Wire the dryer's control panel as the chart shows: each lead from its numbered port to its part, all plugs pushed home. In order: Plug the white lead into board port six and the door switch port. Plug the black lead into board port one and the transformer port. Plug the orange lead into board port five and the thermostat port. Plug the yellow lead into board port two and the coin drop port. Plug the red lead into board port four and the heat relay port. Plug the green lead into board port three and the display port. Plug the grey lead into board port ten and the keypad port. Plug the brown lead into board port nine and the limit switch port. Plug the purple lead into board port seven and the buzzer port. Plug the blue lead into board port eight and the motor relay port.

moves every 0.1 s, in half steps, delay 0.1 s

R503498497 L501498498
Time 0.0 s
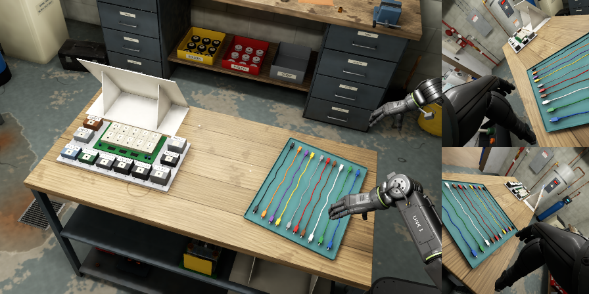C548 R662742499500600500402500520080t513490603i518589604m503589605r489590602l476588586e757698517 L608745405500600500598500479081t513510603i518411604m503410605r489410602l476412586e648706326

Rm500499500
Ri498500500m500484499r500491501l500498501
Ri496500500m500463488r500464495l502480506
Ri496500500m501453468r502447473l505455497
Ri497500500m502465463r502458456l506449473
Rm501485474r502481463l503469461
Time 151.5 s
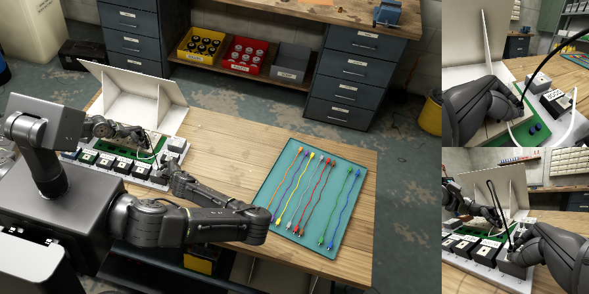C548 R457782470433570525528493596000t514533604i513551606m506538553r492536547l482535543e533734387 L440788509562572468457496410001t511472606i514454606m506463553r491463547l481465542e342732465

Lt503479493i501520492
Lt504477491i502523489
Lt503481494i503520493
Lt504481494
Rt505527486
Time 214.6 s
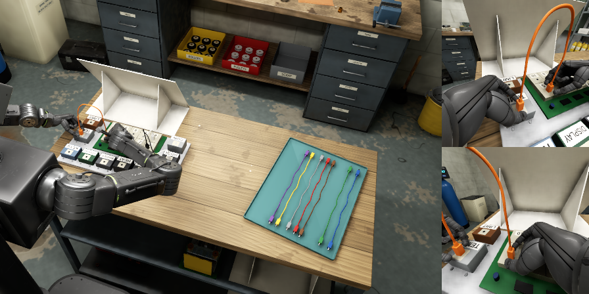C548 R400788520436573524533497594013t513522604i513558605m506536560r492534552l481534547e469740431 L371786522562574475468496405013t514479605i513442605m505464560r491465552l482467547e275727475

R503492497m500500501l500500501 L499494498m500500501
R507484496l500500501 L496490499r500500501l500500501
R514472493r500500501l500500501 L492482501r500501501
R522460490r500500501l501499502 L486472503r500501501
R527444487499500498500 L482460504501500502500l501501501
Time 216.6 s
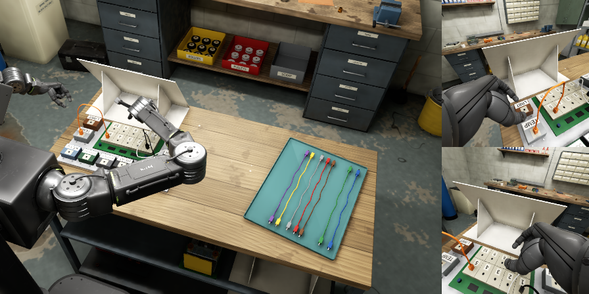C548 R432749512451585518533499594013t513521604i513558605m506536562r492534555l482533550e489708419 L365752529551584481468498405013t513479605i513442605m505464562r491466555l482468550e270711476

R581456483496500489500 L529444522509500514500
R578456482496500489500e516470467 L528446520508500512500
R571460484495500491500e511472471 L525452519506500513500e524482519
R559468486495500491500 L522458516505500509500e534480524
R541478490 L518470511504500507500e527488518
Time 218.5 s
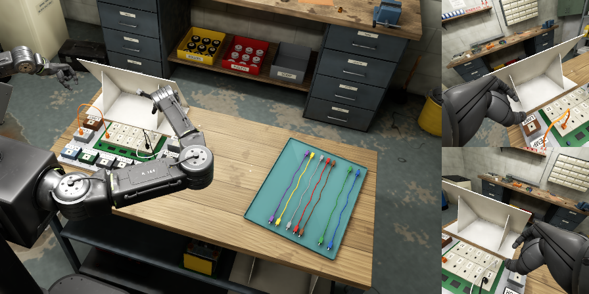C548 R454738508460590514533500594013t513521604i513558605m506536562r492534555l482533550e493700409 L373738536540591486468500405013t513479605i513442605m505464562r491466555l482468550e280705484

B499488500
B498483500
B498477500
B497473500
B497469500
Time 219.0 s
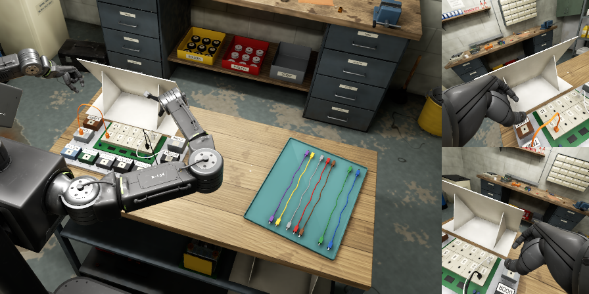C548 R461738504460590514533500594013t513521604i513558605m506536562r492534555l482533550e500700406 L381738532540591486468500405013t513479605i513442605m505464562r491466555l482468550e287705481

B497465500
B496460501
B496456501
B496452500
B495449500
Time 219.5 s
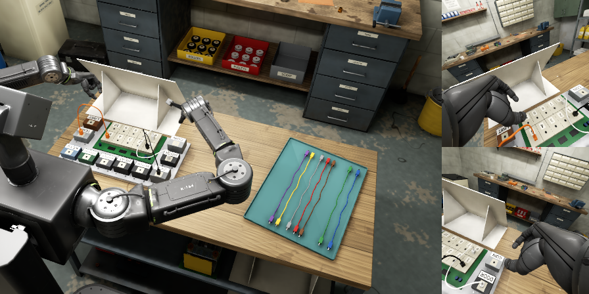C548 R481738496460590514533500595013t513521604i513558605m506536562r492534555l482533550e519700398 L400738523540591486468500405013t513479605i513442605m505464562r491466555l482468550e306705472

B494446500
B494443501
R501498496 B494440501
B494437500
B494435500
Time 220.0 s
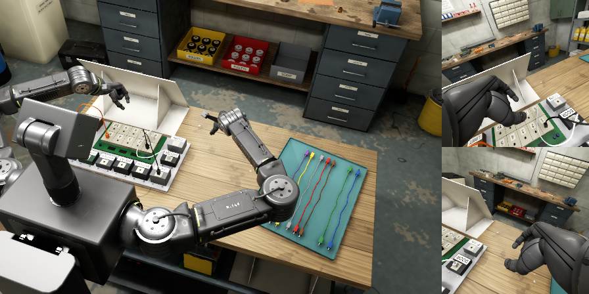C548 R509738483460590514533500595013t513521604i513558605m506536562r492534555l482533550e546700386 L428738510540591486468500405013t513479605i513442605m505464562r491466555l482468550e333705460

B494433501
B494432501
B493431500
B493430500
B493429500
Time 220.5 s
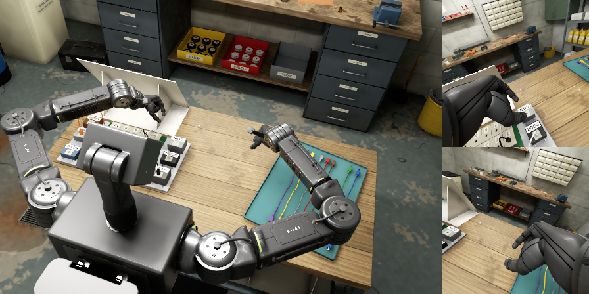C548 R543738468460590514532500595013t513521604i513558605m506536562r492534555l482533550e580700371 L462738495540591486468500405013t513479605i513442605m505464562r491466555l482468550e367705444

B493429501
B493429501
B494430500
B494431500
B493432501
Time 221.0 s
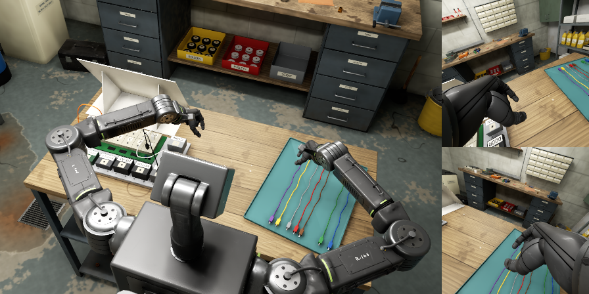C548 R579738452459590514532500595013t513521604i513558605m506536562r492534555l482533550e616700355 L498738479540591487468500405013t513479605i513442605m505464562r491466555l482468550e402705429

B493434501
B494436500
B494438500
B494440501
B495443501
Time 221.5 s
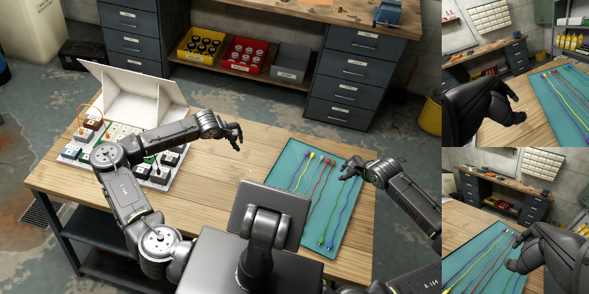C548 R611738438459590514532500595013t513521604i513558605m506536562r492534555l482533550e649700341 L530738465540591487469500405013t513479605i513442605m505464562r491466555l482468550e435705414

B495446500
B495450500
B496453500
B496457500
B496461500
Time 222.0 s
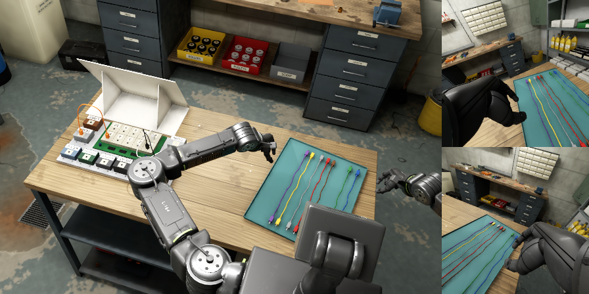C548 R637738426459590514532500595013t513521604i513558605m506536562r492534555l482533550e675700329 L556737454540591487469500405013t513479605i513442605m505464562r491466555l482468550e461705402

B496465501
B497470501
B498475500
B498479500
B498484500
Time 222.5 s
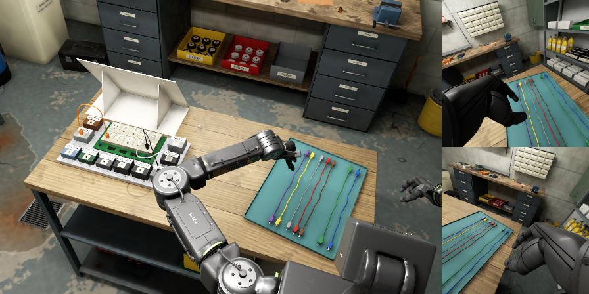C548 R653738420459590514532500595013t513521604i513558605m506536562r492534555l482533550e692700322 L571737447540591487469500405013t513479605i513442605m505464562r491466555l482468550e478705395

B499489500
B500493500
B500496501
B499495506
B498488513
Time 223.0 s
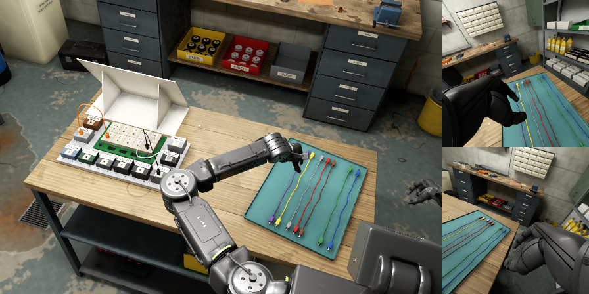C548 R656738418459590513532500595013t513521604i513558605m506536562r492534555l482533550e697700320 L575738445540591487469500405013t513479605i513442605m505464562r491466555l482468550e483705392

B498480521
B498473528
B497466536
B497459542
B497454548
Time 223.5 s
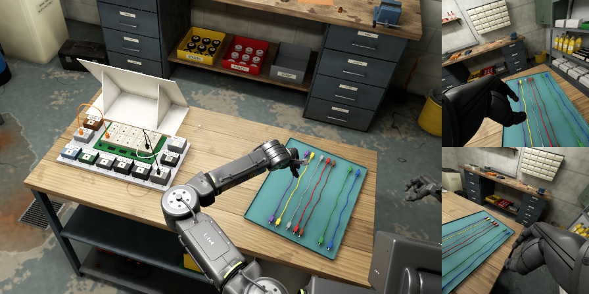C548 R656738421458590509522500598013t513521604i513558605m506536562r492534555l482533550e705700327 L572738439541591491479500402013t513479605i513442605m505464562r491466555l482468550e486705380

B497449554
B497444559
B497440563
B497437566
B497435569
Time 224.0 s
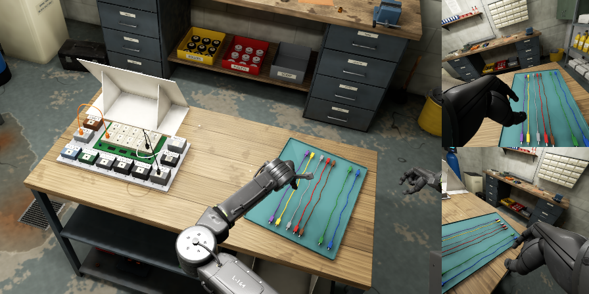C548 R654738428457590500500500600013t513521604i513558605m506536562r492534555l482533550e723700346 L569738427542591500501500400013t513479605i513442605m505464562r491466555l482468550e497705351

B497433570
B497432571
B497432571
B497433570
B496435568
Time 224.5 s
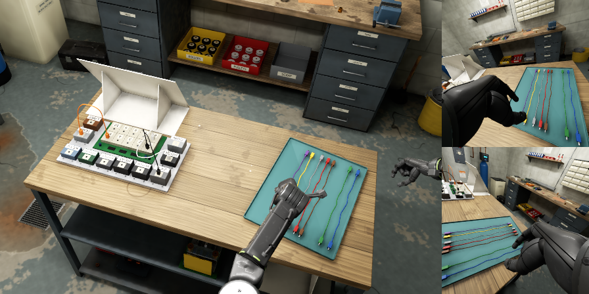C548 R651738435459590488473500596013t513521604i513558605m506536562r492534555l482533550e739700374 L569738412541591512528500404013t513479605i513442605m505464562r491466555l482468550e520705320

B496438565
B497442562
B497446557
B497450552
B497455547
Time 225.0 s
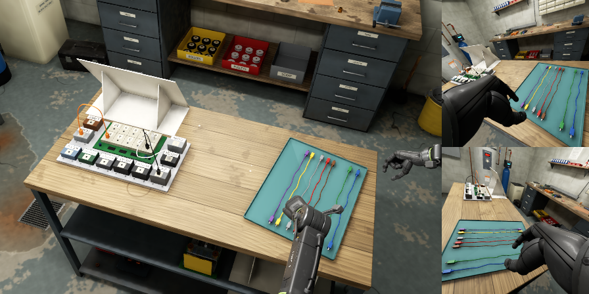C548 R647738441463590479451500587013t513521604i513558605m506536562r492534555l482533550e746700403 L572738399537591521549500413013t513479605i513442605m505464562r491466555l482468550e547705297

B497461541
B498468533
B498475526
B498482519
B499490511
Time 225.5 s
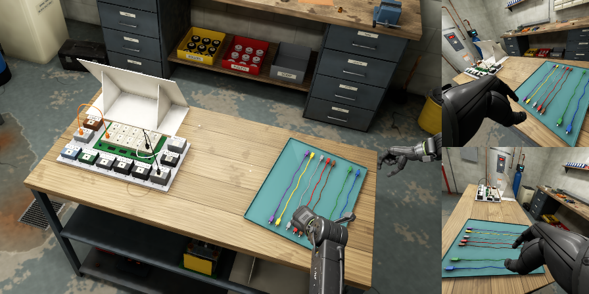C548 R644738444466590474440500580013t513521604i513558605m506536562r492534555l482533550e747700420 L575738392534591525560500420013t513479605i513442605m505464562r491466555l482468550e565705287

B500496505
B502494505
B506485510
B510475516
B513466522
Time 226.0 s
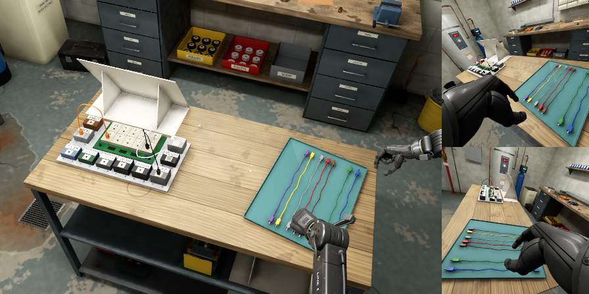C548 R641738445467591474437500578013t513521604i513558605m506536562r492534555l482533550e747700426 L575738391533590527563500422013t513479605i513442605m505464562r491466555l482468550e570705287

B517458528
B520452532
B522447536
B524442539
B525439542
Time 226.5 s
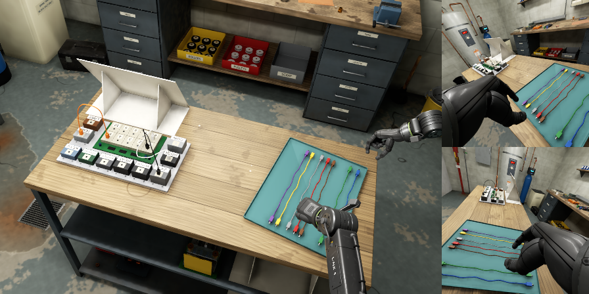C548 R639738463470590469429500570013t513521604i513558605m506536562r492534555l482533550e745700453 L579738402529591530572500430013t513479605i513442605m505464562r491466555l482468550e584705295

B526438542
B526438542
B525440541
B523443539
B521447535
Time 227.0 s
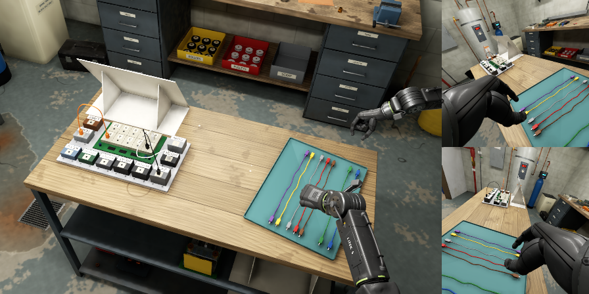C548 R631738485475590465419500558013t513521604i513558605m506536562r492534555l482533550e737700491 L581738415524591534582500443013t513479605i513442605m505464562r491466555l482468550e603705310

B519453532
B516460527
B513468521
B509477515
B505487510
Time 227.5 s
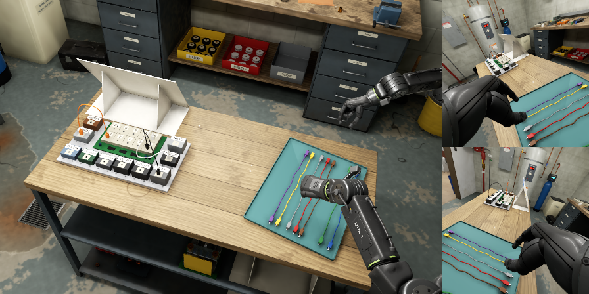C548 R624738498479590462413500549013t513521604i513558605m506536562r492534555l482533550e728700517 L582738423520591537587500451013t513479605i513442605m505464562r491466555l482468550e616705322

hold
hold
hold
hold
hold
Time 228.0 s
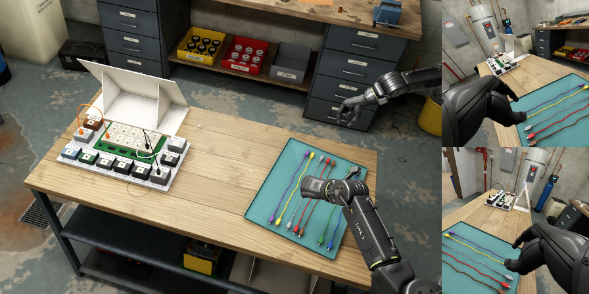C548 R623738498479590463412500548013t513521604i513558605m506536562r492534555l482533550e727700521 L582738422520591537588500452013t513479605i513442605m505464562r491466555l482468550e617705323

hold
hold
hold
R501502497504500498500 L501504497498500501500t500498500i500501500
R498508501505500497500t500501500i500498500 L498510501495500503500t500496499i500504499
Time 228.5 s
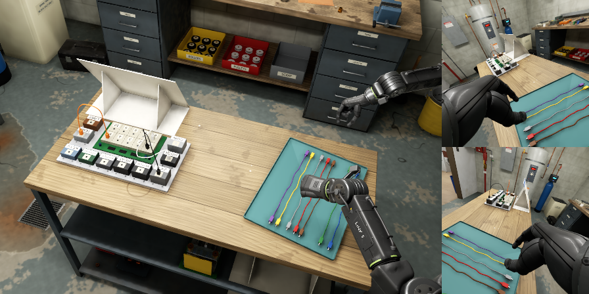C548 R623738498480590463412500548013t513521604i513558605m506536562r492534555l482533550e727700521 L582738423520591537588500452013t513479605i513442605m505464562r491466555l482468550e617705323

R493518504512500493500t500511498i501489498m500501499r500500499l500500499 L494520506488500507500t501491498i501509498m500499499r500500499l500499499
R488530507518500490500t500501500i500499500m500501501r500499500l500501500 L489530508481500510500t499500500i500501500m500499501r500500501
R484542509526500486500t501510498i501490497m500500499r500500499l500500499 L483544511474500514500t499502501r500500501
R479554511533500482500t500496501i499504501m500500501r500500501l500500501 L481554515468500520500m500500501l500500501
R477562512539500479500 L479562516462500523500t500502500
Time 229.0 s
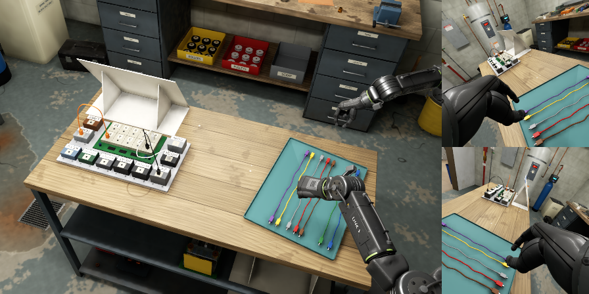C548 R621744500485595472412500548002t513529603i514550604m506537562r492534555l482533549e722700520 L579744424515595527588500452009t512476605i513445605m505463562r491466556l482467549e616705327

R474566512541500480500 L479566516461500524500
R476568511541500480500 L479570516460500522500r500500499
R477568512541500480500e426506472 L479572516460500522500
R477568512542500477500 L480570518460500522500e490510578
R477568512542500477500 L480570518459500525500e493512583
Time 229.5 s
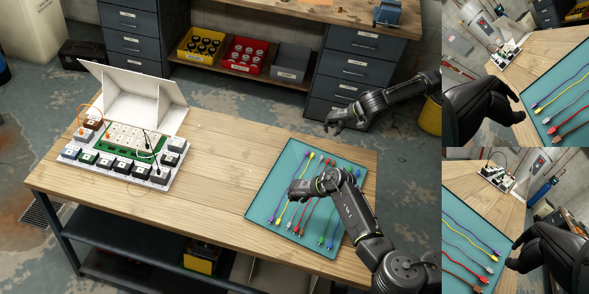C548 R616758503500600499412500548010t513523604i513555605m506537562r492534556l482533550e710702516 L574758427501600500588499452011t512477604i513444605m505463562r491466555l482467550e613707340

R476568511543500479500 L480568518459500525500e497514583
R476568511543500479500 L481568515459500525500e501520586
R478570510543500479500 L481568515461500524500e505524588
R480572509541500480500 L481570515461500524500
R481572508541500480500 L484572513461500524500
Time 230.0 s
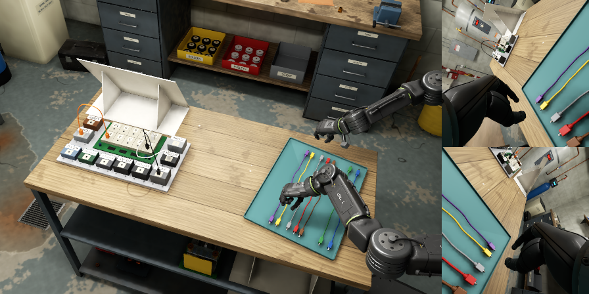C548 R611772507515595527412500548010t513523604i513555605m506537562r492534556l482533550e696705509 L569772429486595473588500452011t512477604i513444605m505463562r491466555l482467550e612710356

R485572506540500478500 L488572511459502525500
R488570502542500477500 L494572510459502525500
R494570497540500478500 L500570509461502524500
R497562495538498482500 L504562507466500521500
R499550494531498486500 L505552504471500518500
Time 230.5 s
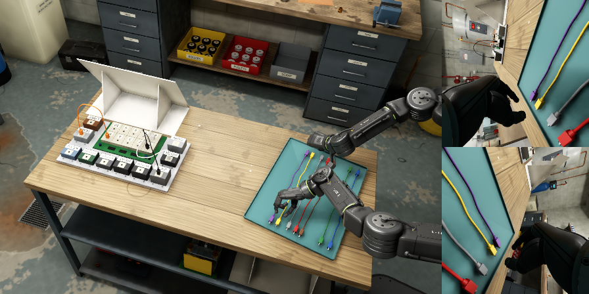C548 R609786509529581551412501548010t513523604i513555605m506537562r492534556l482533550e683714497 L566786431472581448588500452011t512477604i513444605m505463562r491466555l482467550e616718373

R500536496524500489500 L506538503477500512500
R503526496517500493500 L505524502484500509500
R503514496 L504514500
hold
R502500499502500499500
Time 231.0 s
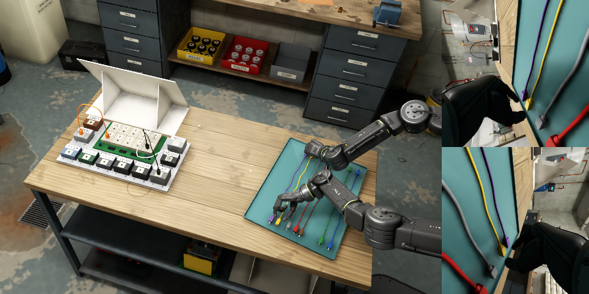C548 R609792509533571562412500548010t513523604i513555605m506537562r492534556l482533550e678720488 L567792431466571438588500452011t512477604i513444605m505463562r491466555l482467550e621724382

hold
hold
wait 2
R504502498 L503502496
R504504498 L503506496
R504508498 L503510496
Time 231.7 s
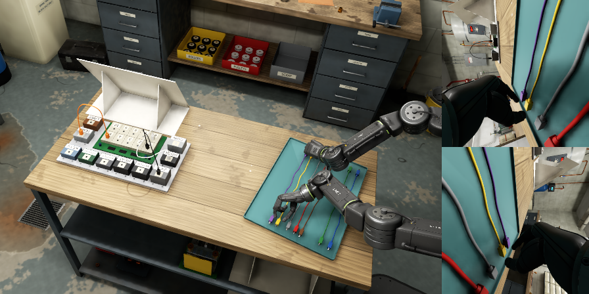C548 R609792509534571562412500548010t513523604i513555605m506537562r492534556l482533550e678721488 L567793431466571438588500452011t512477604i513444605m505463562r491466555l482467550e621725382

R504510500 L503512496
R504512500 L505512497500502500500
R504514500 L505512497
R504514498 L504512498
R504514498500498500500 L503512496
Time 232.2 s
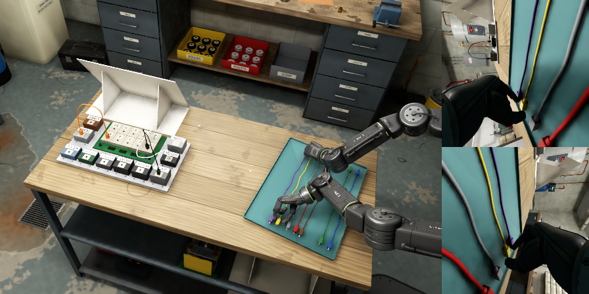C548 R609795509534571562412500548010t513523604i513555605m506537562r492534556l482533550e678722487 L567795431466571438587500451011t512477604i513444605m505463562r491466555l482467550e622726382

R504514498 L501512497
R502512499 L501512497
R502510499500500500500 L501510497
R502498499 L502498499
Li500499500
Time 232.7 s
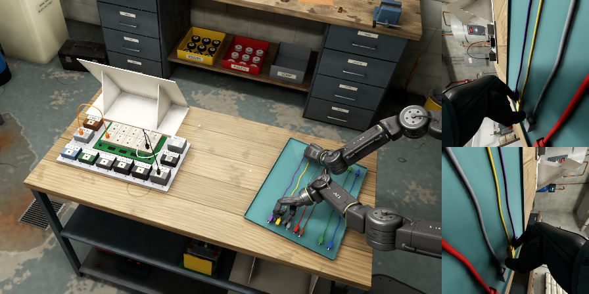C548 R609797508533571562412500547010t513523604i513555605m506537562r492534556l482533550e677724486 L567797431465571438587500451010t512477604i513445605m505463562r491466555l482467550e623728383

Ri500501500 L499496498
hold
hold
hold
hold
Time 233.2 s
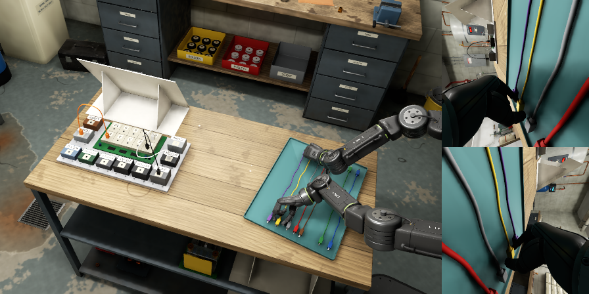C548 R609797509534571562412500548010t513523604i513556605m506537562r492534556l482533550e678724486 L567797431466571438587500451011t512477604i513444605m505463562r491466555l482467550e623728383

R502500499 L502500499
R502504499 L502502499
hold
hold
L504500498
